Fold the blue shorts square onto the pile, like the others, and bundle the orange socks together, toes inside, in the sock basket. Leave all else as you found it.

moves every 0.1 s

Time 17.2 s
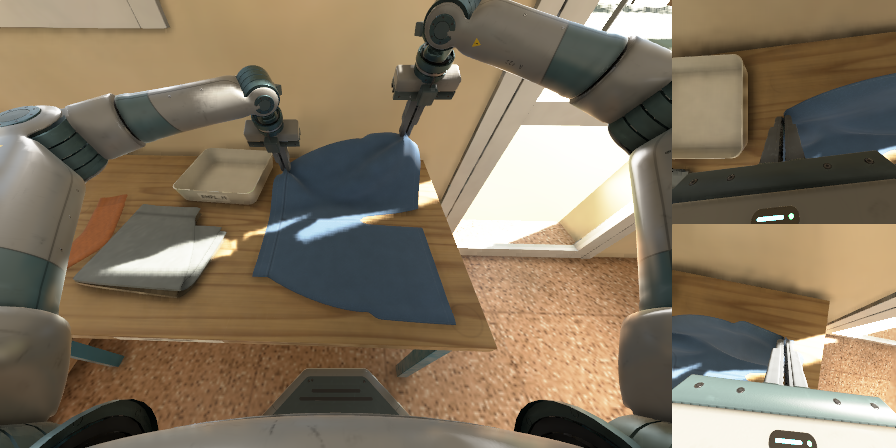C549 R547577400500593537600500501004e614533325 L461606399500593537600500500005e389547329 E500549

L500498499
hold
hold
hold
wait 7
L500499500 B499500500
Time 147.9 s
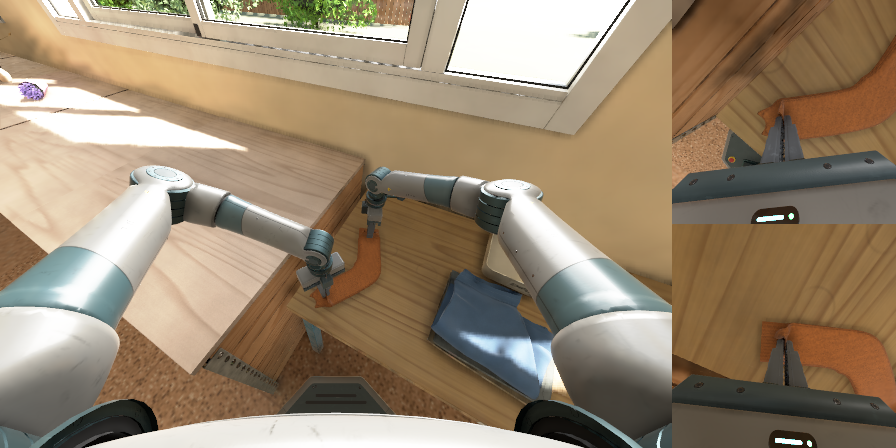C549 R534680390499600497488497401004e589584333 L491680329503600501588497547003e412577335 E500549

hold
hold
hold
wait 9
R501499504499500500540 L496499497501500499540
R501499510498500500540 L492499495501500498540
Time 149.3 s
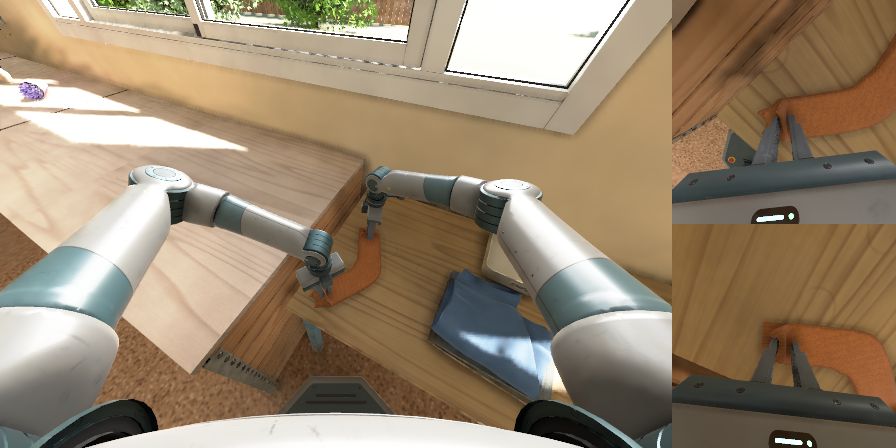C549 R534680391499600496488496401040e589584333 L490679328504600502588496547033e411577335 E500549

R501499513497500500537 L489499493501500498540
R501499513497500500500 L489500493501500498519
L492500495
R501498504 L496499497501500499500
hold
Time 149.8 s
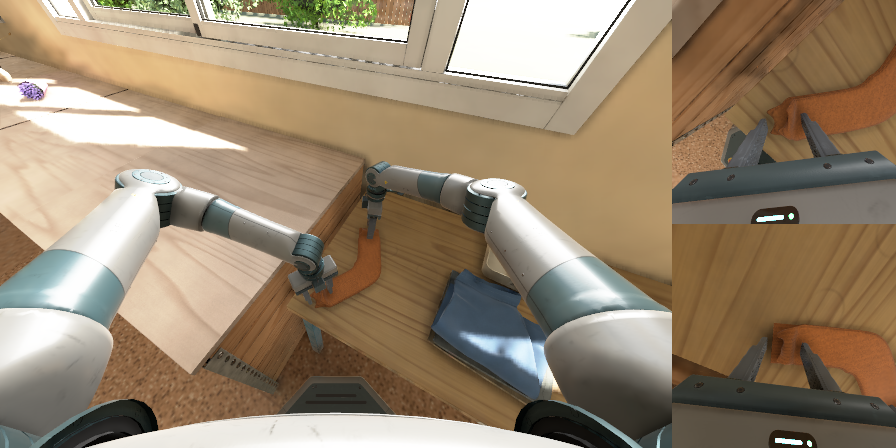C549 R535680395499600493488493401062e583584334 L487679326506600503588493547062e406578333 E500549

hold
hold
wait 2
R500502498 L500503500
R500506497 L501507500
R500509496 L501509500
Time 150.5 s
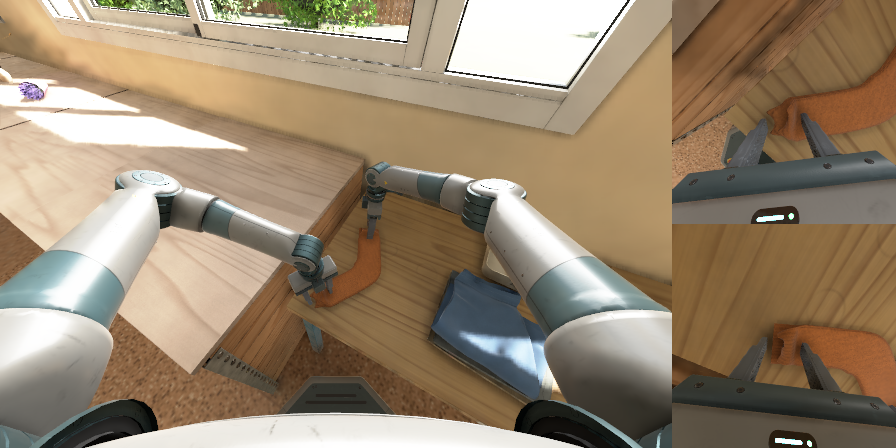C549 R535681395499600493488493401062e582585334 L487681327506600503588493547062e406579333 E500549

R499508497 L501508500
R499505497 L501505500
hold
hold
R499502494500500500485 L504502501500500500485
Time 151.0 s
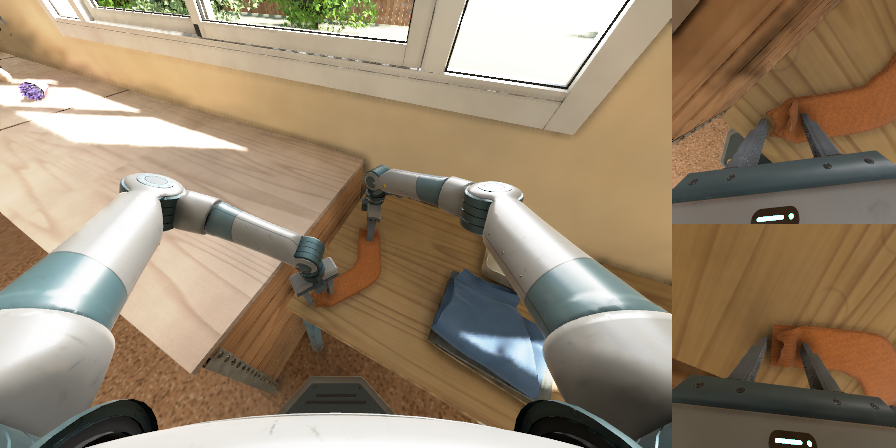C549 R535683395499600494488494401062e582586334 L487682327506600503588493547062e407580333 E500549

R499501491 L506502502
R500501492 L507502503
hold
hold
hold
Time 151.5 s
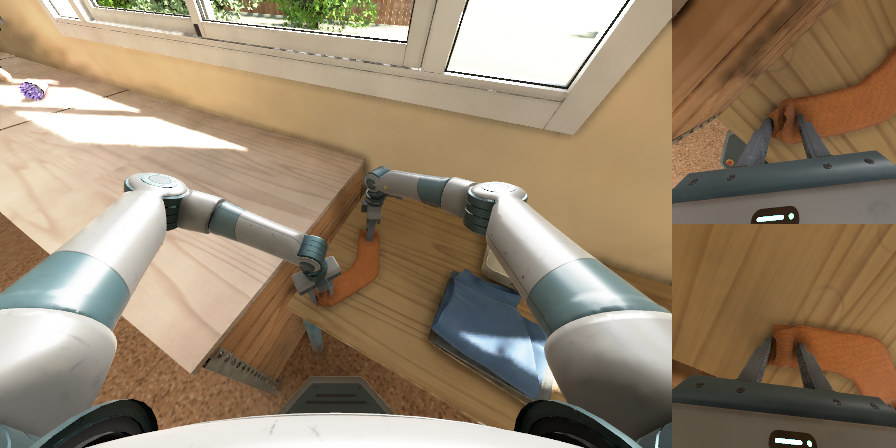C549 R534683393499600494488494401047e584586334 L489682328506600503588493547047e408580333 E500549

hold
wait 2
R500501494500500500485 L504502501500500500485e504499502
R500501491 L506502502e506500502
R500501492 L507502502e506500502
hold
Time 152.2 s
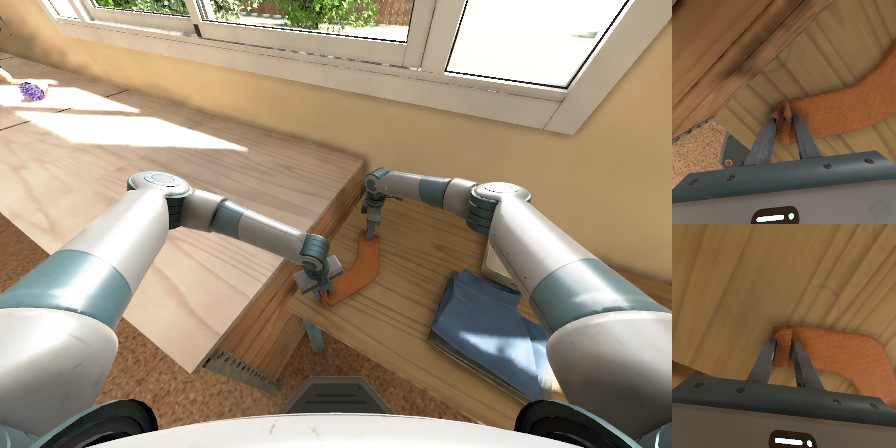C549 R534683391499600494488494401032e585586333 L490683329506600503588493547032e410580334 E500549

L501502500
hold
L500502499500500500500
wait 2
R500501495500500500486 L503502501500500500486
R500501492 L506501502
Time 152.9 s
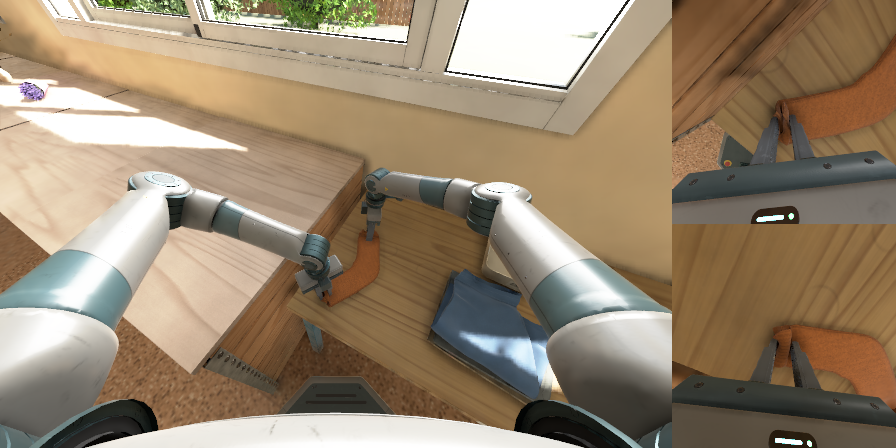C549 R534683390499600493488493401019e586586333 L491683329507600504588492546018e410580334 E500549

R500501492 L505502502500500500496
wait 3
L500502499
hold
hold
R501501496499500500491 L502502500500499501492
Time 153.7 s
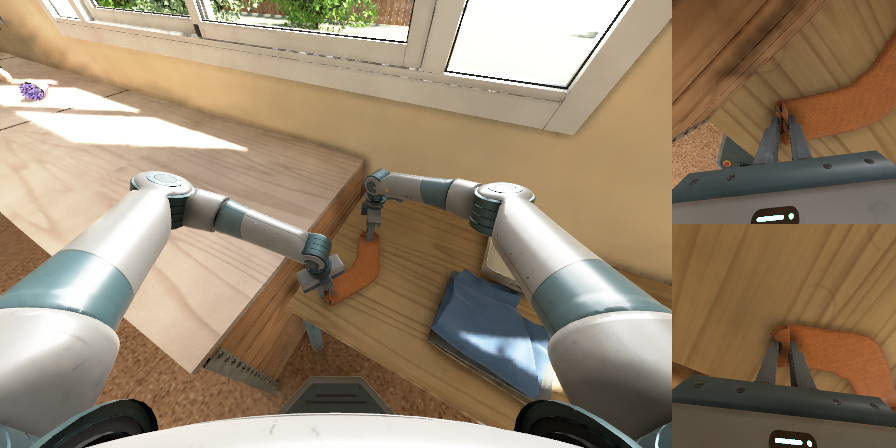C549 R534682389499600494488494401018e587586333 L492682330507600504588492546017e411580334 E500549

R500501495499500500491 L503501501500499501492
R500501495500500500492 L503502500500500501495
R501502497500500500495
R501502498500500499495
hold
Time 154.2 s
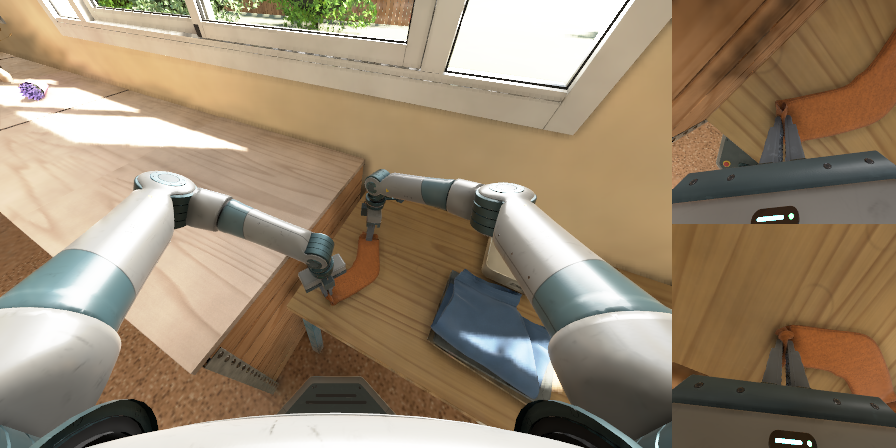C549 R533682388499600493488493401007e587586333 L493682330506600504588493547005e412580335 E500549

hold
R502502498
hold
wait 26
R502500499497500500500 L501496500499500501500
R502499499495500501500 L503491500498500502500
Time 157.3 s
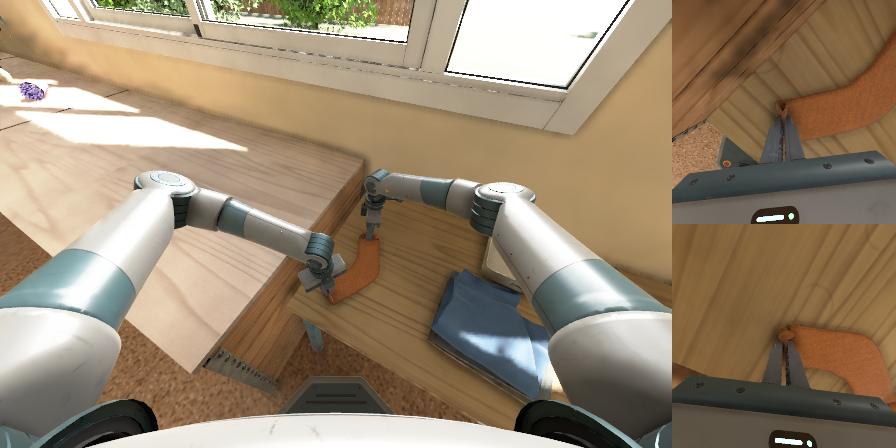C549 R533682388499600492488492401007e587586333 L493682330506600504588493547005e412580335 E500549

R502498499493500501500 L505485502498500504500
R501497499493501501500 L508480503497500505500
R500496498493501501500 L512478505497500505500e522482509
R500497498493500501500 L515477507497499505500e525482509
R500498498494500501500 L519480509498499505500e528486508
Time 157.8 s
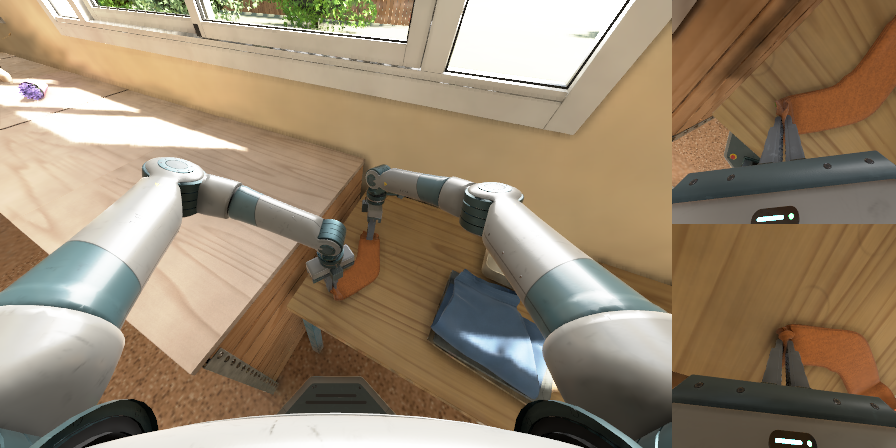C549 R534681388497598481488481403007e581586334 L497674332499600499588501547005e420573338 E500549

R500498499495500501500 L521484510498500505500e531489507
R500498499496500501500 L524490511498500504500
R499498499497500501500 L525493513498500503500
R499498498497500500500 L526497513498500503500
R500498498497500500500 L525501513499500503500
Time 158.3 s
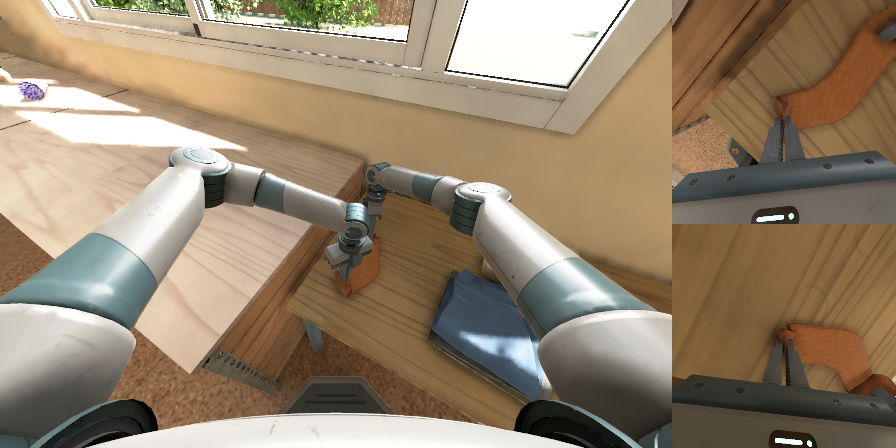C549 R533681388496597475489475404007e576587334 L508669337493600496588509547005e434570340 E500549

L524506512499500504500
L523510512499500504500
L521512510499500503500
L518513508499500502500
L513512507
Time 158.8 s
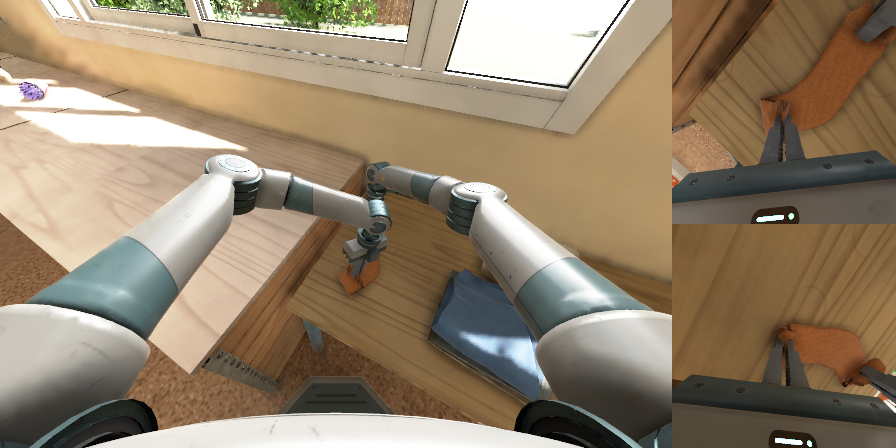C549 R533681388495596473489473404007e575587334 L518674343487599493587515547005e448575339 E500549

R499499499 L509511505500500501500
L505507502
hold
L500500500
hold
hold
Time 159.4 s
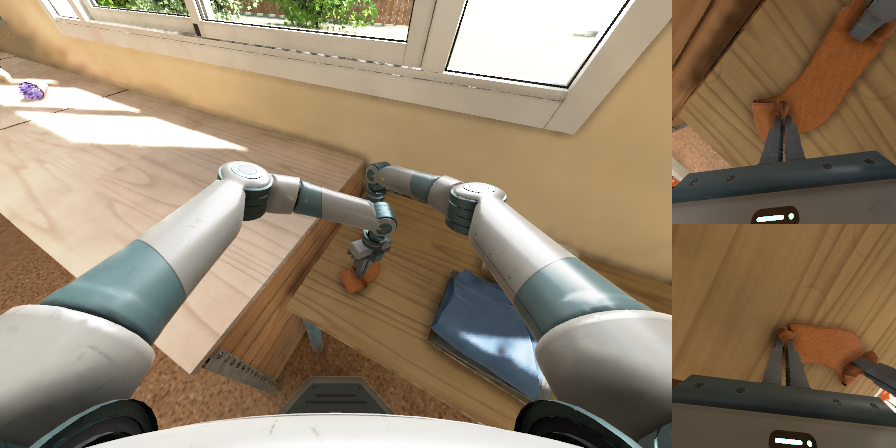C549 R533681388496596473489473404007e574587335 L520677344486599493587515547005e452577338 E500549

hold
hold
hold
L501502499
L502504500
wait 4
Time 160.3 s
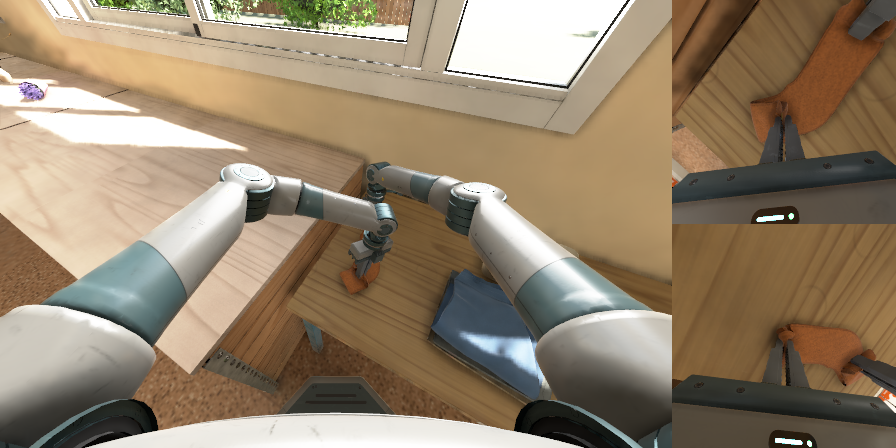C549 R533681388496596473489473404007e574587335 L521678345486599493587515547005e453578338 E500549

L499499499500500500527
hold
hold
hold
hold
L500489499501500499500e498492502
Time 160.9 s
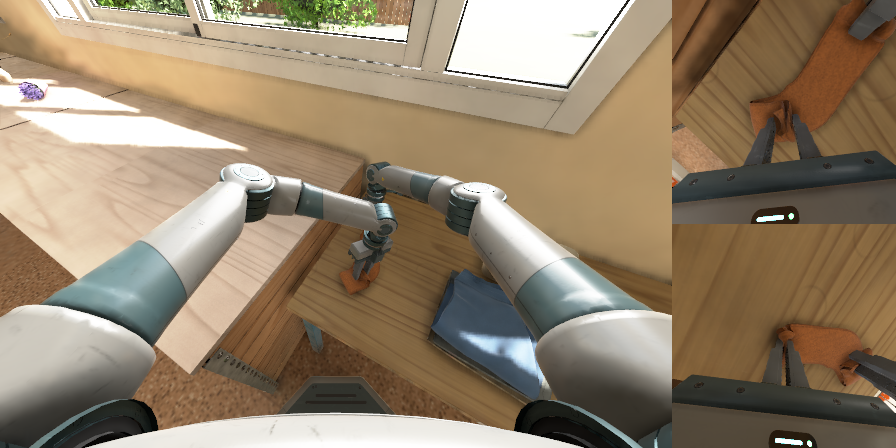C549 R533681388496596473489473404007e574587335 L521678345486599493587516547032e453578338 E500549

L500477499502500497500e492482505
L499464499502500495500
L497458498503500494500
L494458497503500494500
L491463495503500494500
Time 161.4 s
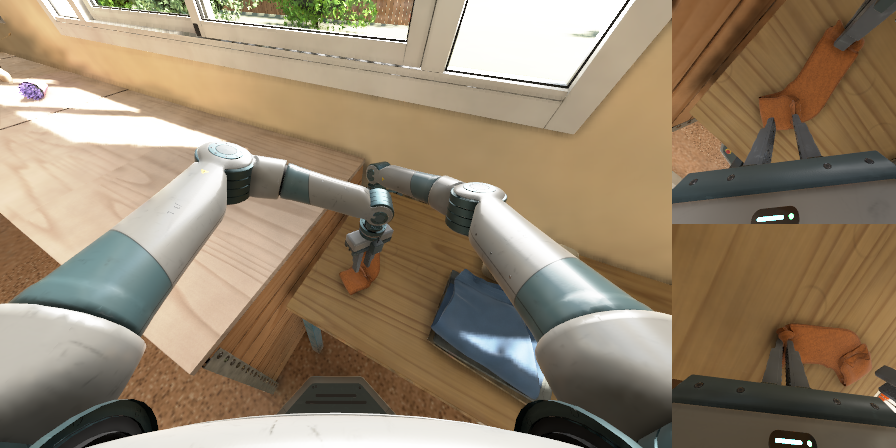C549 R533681388496596473489473404007e574587335 L520662344494600497588506547032e445568340 E500549

L492475495
L496487497501500498500
hold
hold
hold
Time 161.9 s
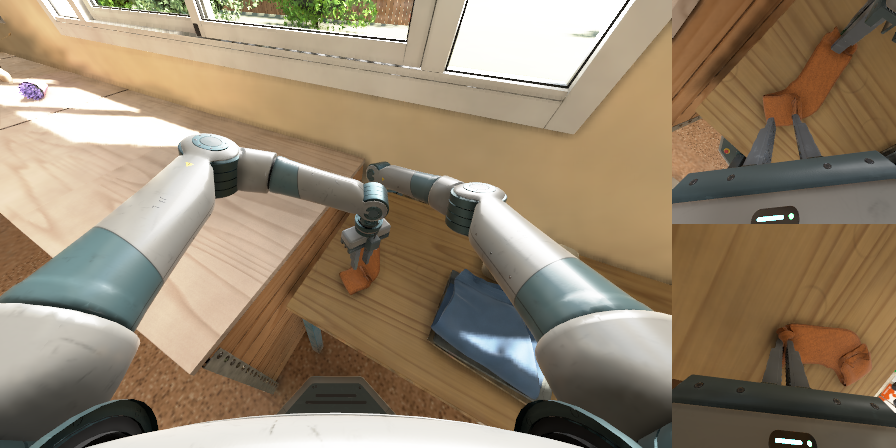C549 R533681388496596473489473404007e574587335 L519658343497600499588503547032e440564341 E500549

L499499499
L497497498
L491490498500501499500
L485483497501501498500
L478477496501502497500
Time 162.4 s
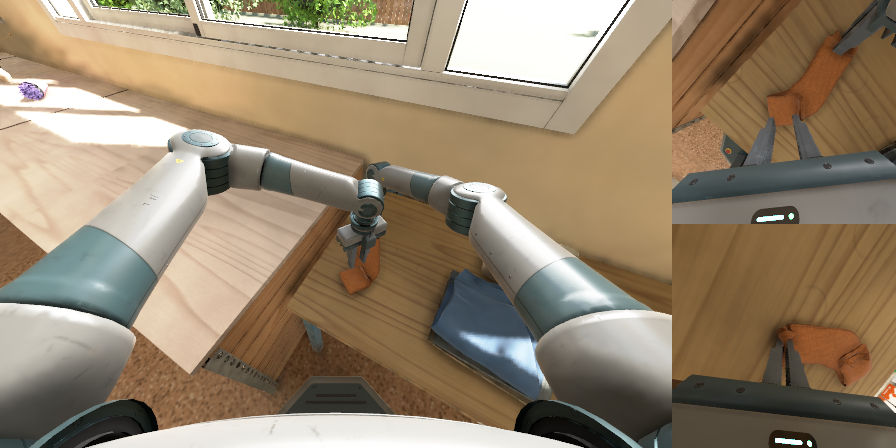C549 R533681388496596473489473404007e574587334 L515654343498600499589502546032e437562341 E500549

R499496498500501500500 L473474495502502496500e464483498
R499490497502503499500 L468473494501502496500e457480497
R499484496504505498500 L463472493502502496500
R500480493505507497500 L458475492501503496500
R499475491506508497500 L454475491501503496500
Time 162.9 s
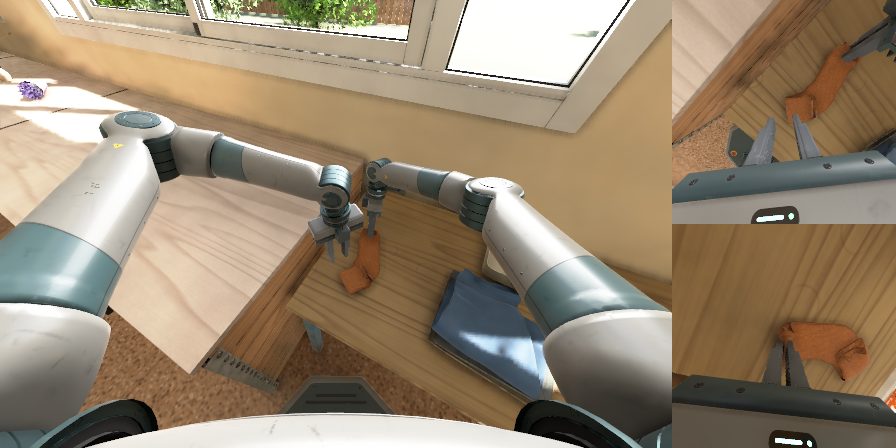C549 R533675387497598478482478404007e581584334 L500642340505600502590494543032e417553339 E500549

R497473488507509497500e525481499 L450479490501504497500
R495473483508510496500e525480498 L448481490501503498500
R492471478508511495500e521478499 L446483490501504498500
R488472473509512494500 L445485490501503498500
R484473471509512494500 L444487491501503498500
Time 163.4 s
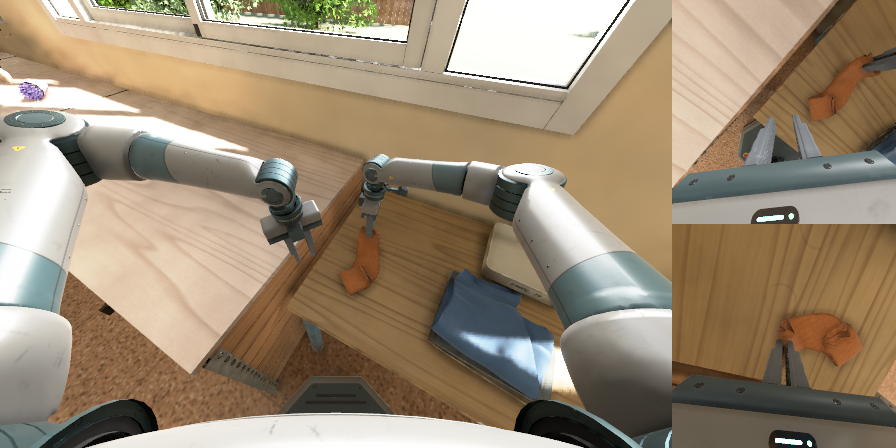C549 R530664378502600492465493406007e594575333 L476635336510599504592489538032e390549329 E500549

R482477468509511493500 L444491491500503498500
R481480467509511493500 L444494491500504499500e444498460
R480484465508511493500 L445497491501504499500e447499457
R480487464508511493500 L445498492501503499500e452500455
R479491464508512493500 L445500492501503499500e454501452
